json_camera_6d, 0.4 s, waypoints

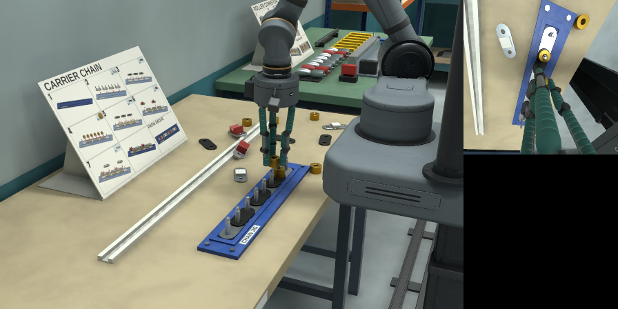R 99 8 1368, 0 92 39, 81 -23 54, 29. Base. Camera 1471, 0 -92 -39
{"arm": {"position": [0.099, 0.008, 1.368], "rotation": [-0.585, -0.319, 0.746, 0.811, -0.228, 0.539], "gripper": 0.029}, "base": [0.000, 0.000, 0.000]}

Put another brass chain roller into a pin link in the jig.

{"arm": {"position": [0.096, 0.013, 1.368], "rotation": [-0.584, -0.322, 0.745, 0.812, -0.218, 0.542], "gripper": 0.000}, "base": [0.000, 0.000, 0.000]}
